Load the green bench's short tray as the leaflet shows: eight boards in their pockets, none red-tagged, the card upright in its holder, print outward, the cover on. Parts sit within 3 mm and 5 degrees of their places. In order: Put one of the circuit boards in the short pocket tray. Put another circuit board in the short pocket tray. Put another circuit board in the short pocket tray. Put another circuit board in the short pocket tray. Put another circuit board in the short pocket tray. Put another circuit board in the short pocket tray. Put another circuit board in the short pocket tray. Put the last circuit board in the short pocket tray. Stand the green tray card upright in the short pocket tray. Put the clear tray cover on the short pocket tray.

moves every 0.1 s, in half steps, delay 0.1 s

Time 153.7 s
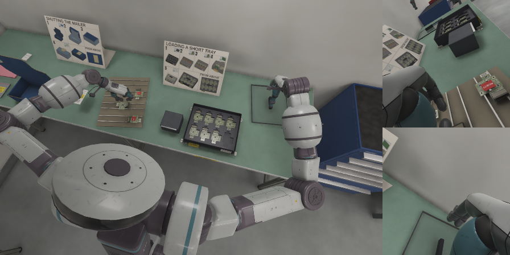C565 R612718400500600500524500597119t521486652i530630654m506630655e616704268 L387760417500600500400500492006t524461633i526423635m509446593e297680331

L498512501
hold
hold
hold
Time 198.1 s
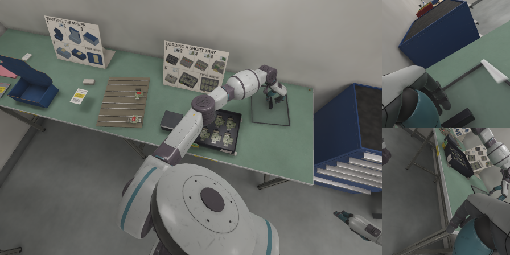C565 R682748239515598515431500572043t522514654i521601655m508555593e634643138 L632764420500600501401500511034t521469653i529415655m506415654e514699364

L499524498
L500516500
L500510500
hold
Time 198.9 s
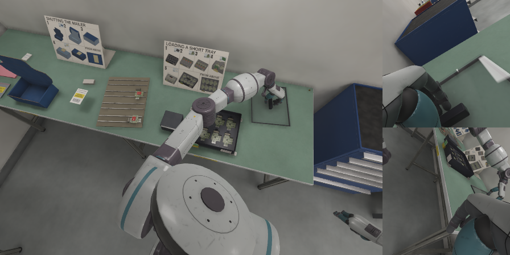C565 R682748239515598515431500572043t522514654i521601655m508555593e634643138 L632770420500600501401500511031t522468653i529417655m506417654e515702363

Lt500496500i500506500m500505500
Lt500497500i500506500m500505500
Lt500497500i500506500m500505500
Lt500496500i500506500m500505500
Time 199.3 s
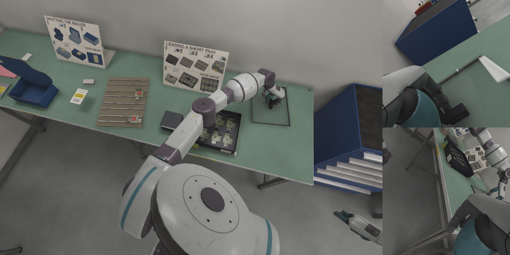C565 R682748239515598515431500572043t522514654i521601655m508555593e634643138 L632770420500600501401500511019t522463653i529424655m506423654e515702363

Lt500496500i500501500m499500500
Lt499500500i500502499m500501500
Lt500492497i500508497m500503498
Lt501483494i500514495m501507497
Lt502476492i500517494m501508497
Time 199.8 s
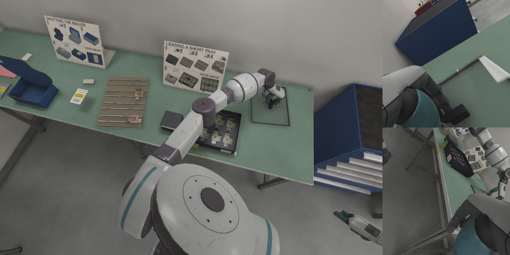C565 R682748239515598515431500572043t522514654i521601655m508555593e634643138 L632770420500600501401500511015t521461653i529426655m506426654e515702363

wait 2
L500496500i499516494
L500492500m500507497
L500486500
L500476500
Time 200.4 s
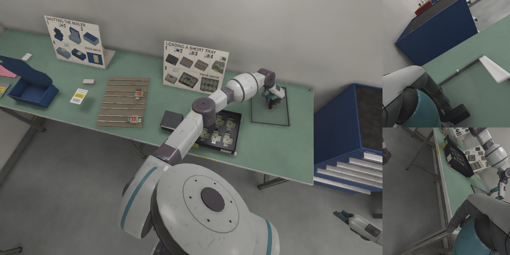C565 R682749239515598515431500572043t522514654i521601655m508555593e634643138 L632770420500600501401500511012t522460653i530428655m506427654e514702363

L497462499500496500500
L497446497500492500500
L492426496500486500500e456464531
L486412492500478500500e442454538
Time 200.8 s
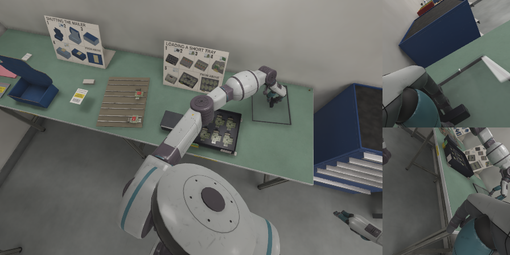C565 R682749239515598515431500572043t522514654i521601655m508555593e634643138 L632763420500600501400500508012t521460653i530428655m506427654e511700366

L470412488500468500500e417450547
L451426477500464500500t504477492e398452548
L428450467497462499500e379458548
L410470458497462499500
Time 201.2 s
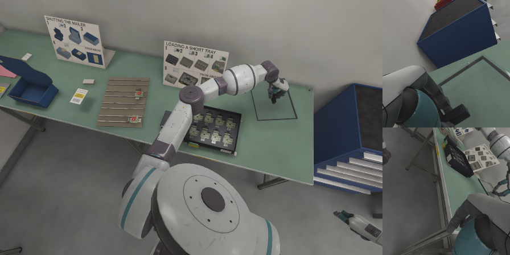C565 R682749239515598515431499572043t522514654i521601655m508555593e634643138 L627747417499600502401500489012t521460653i530428655m506427654e496690374

L397490452497460499500
L395494451498460501500
L394496449498462501500
L394498449498462501500e395484509
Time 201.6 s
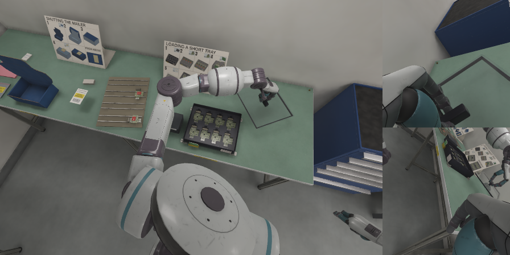C565 R682748239515598515431499572043t522514654i521601655m508555593e634643138 L608744408500600501407501462012t522460653i530428655m506427654e470684381

L392500450498460501500e401486504
L392498450499460503500e413488500
L392498450499462503500e418496496
L395498451499462503500e423496494
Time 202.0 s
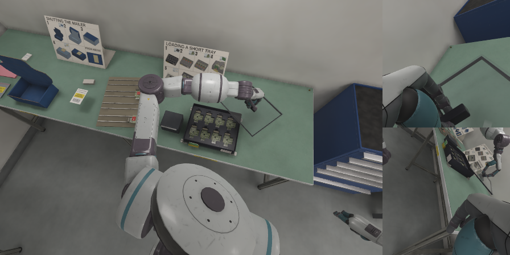C565 R682749239515598515431499572043t522514654i521601655m508555593e634643138 L586744398501600501421501439012t522460653i530428655m506427654e449682382

L395498451499460503500e427498493
L394500449497460503500e433498491
L392498450497460503500e434498488
L393498452499462503500e438498487
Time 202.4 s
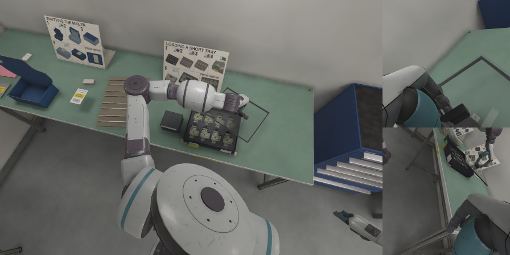C565 R682749239515598515431499572043t522514654i521601655m508555593e634643138 L565743387501600501440501420012t522460653i530428655m506427654e433682380

L393500452499462504500e442500487
L397502452499464504500e450500486
L410502458499468504500e455502487
L426504465497476503500e461502487
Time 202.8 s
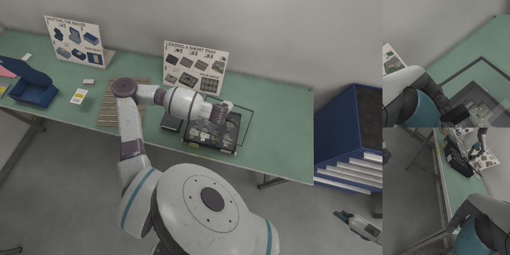C565 R682748239515598515431499572043t522514654i521601655m508555593e634643138 L544743377501600501463501407012t522460653i530427655m506427654e420682377

L449506478497484503500
L471504489
L489500498
hold
